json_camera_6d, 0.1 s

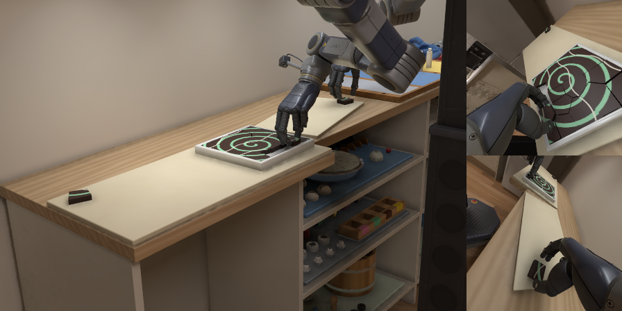R 352 -196 1958, 2 94 33, -83 20 -53, 48, tips 15 16 125, 23 78 126, 6 78 125, -10 40 66, -21 39 59. L 144 -44 1546, 2 95 32, 65 -26 71, 30, tips 14 -23 124, 23 -68 125, 6 -69 125, -10 -43 56, -22 -42 51. Base. Camera 532, -4 -94 -34
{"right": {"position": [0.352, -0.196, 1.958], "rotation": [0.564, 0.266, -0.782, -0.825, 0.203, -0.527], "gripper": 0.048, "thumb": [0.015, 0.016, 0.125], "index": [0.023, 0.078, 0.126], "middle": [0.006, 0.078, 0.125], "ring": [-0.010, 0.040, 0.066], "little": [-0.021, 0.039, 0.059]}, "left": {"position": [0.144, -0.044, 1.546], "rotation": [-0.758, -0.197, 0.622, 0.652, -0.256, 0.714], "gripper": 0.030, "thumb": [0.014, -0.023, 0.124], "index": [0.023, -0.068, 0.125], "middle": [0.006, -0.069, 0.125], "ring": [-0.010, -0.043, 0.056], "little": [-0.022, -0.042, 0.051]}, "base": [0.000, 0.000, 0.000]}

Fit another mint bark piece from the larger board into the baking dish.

{"right": {"position": [0.352, -0.196, 1.958], "rotation": [0.564, 0.266, -0.782, -0.825, 0.204, -0.526], "gripper": 0.048, "thumb": [0.015, 0.015, 0.125], "index": [0.023, 0.078, 0.126], "middle": [0.006, 0.078, 0.125], "ring": [-0.010, 0.040, 0.067], "little": [-0.021, 0.039, 0.059]}, "left": {"position": [0.144, -0.044, 1.546], "rotation": [-0.758, -0.196, 0.622, 0.652, -0.255, 0.714], "gripper": 0.015, "thumb": [0.014, -0.028, 0.123], "index": [0.023, -0.065, 0.124], "middle": [0.006, -0.067, 0.124], "ring": [-0.011, -0.043, 0.056], "little": [-0.022, -0.042, 0.051]}, "base": [0.000, 0.000, 0.000]}
